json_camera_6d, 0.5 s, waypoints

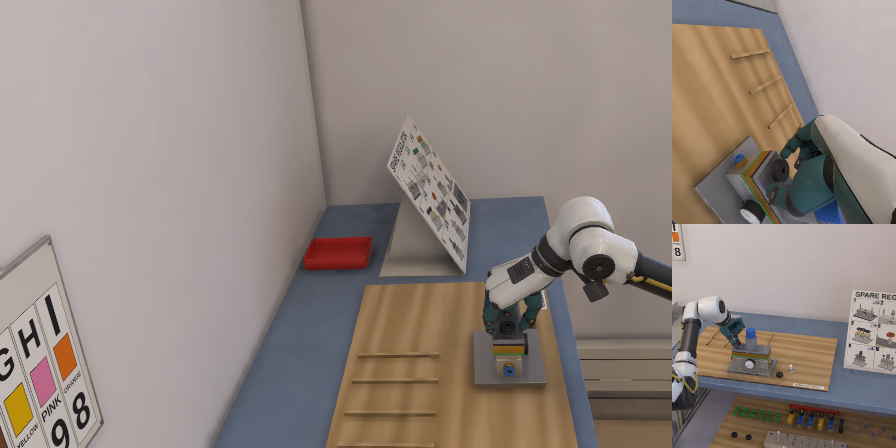R 284 169 1236, 7 71 70, -99 15 -5, 21, tips 15 22 124, 15 72 125, 6 44 74, -10 40 66, -21 39 59. Base. Camera 776, -12 -92 -39
{"arm": {"position": [0.284, 0.169, 1.236], "rotation": [0.140, 0.686, -0.714, -0.987, 0.150, -0.050], "gripper": 0.021, "thumb": [0.015, 0.022, 0.124], "index": [0.015, 0.072, 0.125], "middle": [0.006, 0.044, 0.074], "ring": [-0.010, 0.040, 0.066], "little": [-0.021, 0.039, 0.059]}, "base": [0.000, 0.000, 0.000]}

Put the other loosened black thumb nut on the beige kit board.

{"arm": {"position": [0.283, 0.167, 1.234], "rotation": [0.140, 0.685, -0.715, -0.987, 0.150, -0.050], "gripper": 0.010, "thumb": [0.015, 0.029, 0.124], "index": [0.015, 0.063, 0.126], "middle": [0.006, 0.044, 0.074], "ring": [-0.010, 0.040, 0.066], "little": [-0.021, 0.039, 0.060]}, "base": [0.000, 0.000, 0.000]}
